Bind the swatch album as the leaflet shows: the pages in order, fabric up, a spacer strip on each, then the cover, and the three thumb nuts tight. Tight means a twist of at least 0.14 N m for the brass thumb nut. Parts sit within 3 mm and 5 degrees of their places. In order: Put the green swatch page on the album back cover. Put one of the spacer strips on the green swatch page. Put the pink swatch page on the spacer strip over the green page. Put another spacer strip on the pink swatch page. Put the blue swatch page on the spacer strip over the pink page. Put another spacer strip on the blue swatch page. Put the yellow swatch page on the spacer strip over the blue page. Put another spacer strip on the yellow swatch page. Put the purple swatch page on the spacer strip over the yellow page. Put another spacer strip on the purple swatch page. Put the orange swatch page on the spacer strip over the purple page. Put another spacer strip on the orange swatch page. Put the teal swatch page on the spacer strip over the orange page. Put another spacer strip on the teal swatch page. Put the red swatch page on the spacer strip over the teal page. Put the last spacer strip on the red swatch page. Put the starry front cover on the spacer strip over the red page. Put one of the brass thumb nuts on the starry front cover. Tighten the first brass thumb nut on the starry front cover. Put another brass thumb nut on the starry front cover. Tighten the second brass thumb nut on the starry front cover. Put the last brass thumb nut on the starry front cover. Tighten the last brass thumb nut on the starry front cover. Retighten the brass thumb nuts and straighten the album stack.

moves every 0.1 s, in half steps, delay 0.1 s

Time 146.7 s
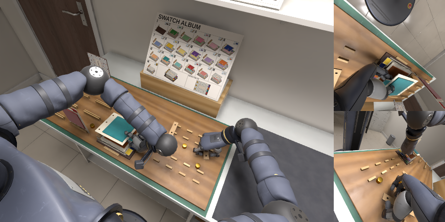C549 R548678345500600500400500510018t516524606i517570608m506543574r490540566l479539560e568613270 L466659357424505564496400503001t516460624i524444625m507444625r490458556l478458551e446597367

hold
hold
R500508500501500506500t500497500i500503500 L498504500501498504500
R502516500503500510500 L498508502505496507500e509504491
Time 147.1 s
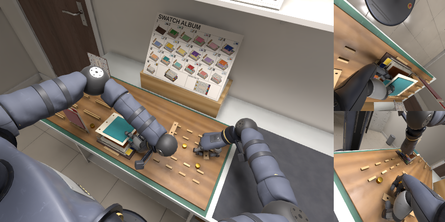C549 R548679345499600500400499510019t516523606i517570608m506543574r490540566l479539560e568613270 L466660357423504564497400503001t516460624i523444625m507444625r490457555l478458551e446598366

R502518500501500508500 L498510502503496506500e507504493
R500516500 L500508502502498502500
R494512503 L498508500
R485506504 L498506500
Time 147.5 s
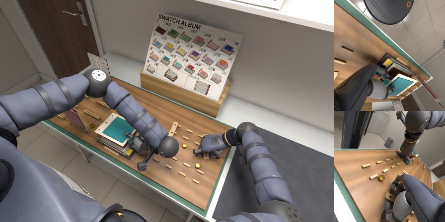C549 R548682345495600500401495510022t516521606i517573608m506543574r490540566l479539560e567615271 L466662357422501563500400501001t516460624i523444625m507444625r490457555l478458551e447599365

R479502505 L498504500498500498500
R475500507
R473500506 L500500500499500496500e489510507
R473500506 L500498500497500494500
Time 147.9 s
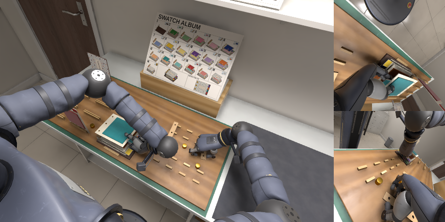C549 R543683346495600501401495510022t516521606i517573608m506543574r490540566l479539560e566616272 L466662357422503563497400502001t516460624i523444625m507445625r490457555l478458551e446600366

R475502507 L498498500497500496500
R477502505 L498498500497500496500e489506507
R486500502
R494500501
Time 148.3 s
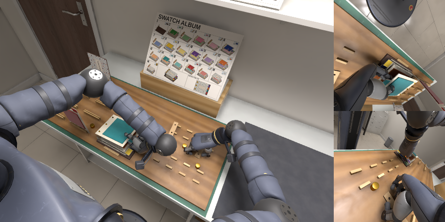C549 R538683347495600500401495510022t516521606i517573608m506543574r490540566l479539560e566617273 L466662357422507562494400504001t516460624i523444625m507445625r490457555l478458551e444601367

R502498500
R506492499
R506480499
R502470500
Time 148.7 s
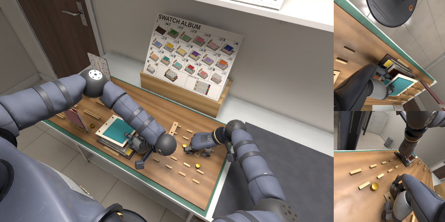C549 R539682347495600500401495510022t517521606i517573608m506543574r490540566l479539560e566617273 L466662357422507562494400504001t516460624i523444625m507445625r490457555l478458551e444601367

R500478500
Re504490501
R500498500
Lt500484493i499507497
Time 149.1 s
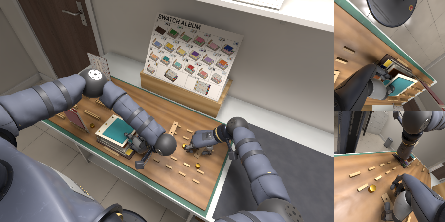C549 R539678347495600501401495510022t517521606i517573608m506543574r490540566l479539560e567615272 L466662357422507562494400504001t516460624i523444625m507445625r490457555l478458551e444601367

L500500500500500498500
L500498500497500494500
L498496502493500489500
L498496502492500487500e484484516
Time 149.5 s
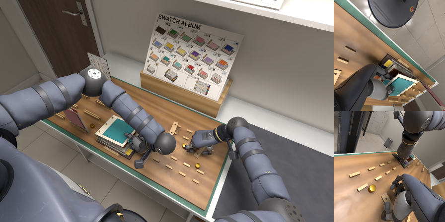C549 R539678347495600501401495510022t517521606i517573608m506543574r490540566l479539560e567614272 L466662357423511562491401506001t515460624i524444625m507444625r490457555l478458551e443601368

L498496502494498487500
L500498500497498492500
L500498500498500498500
hold
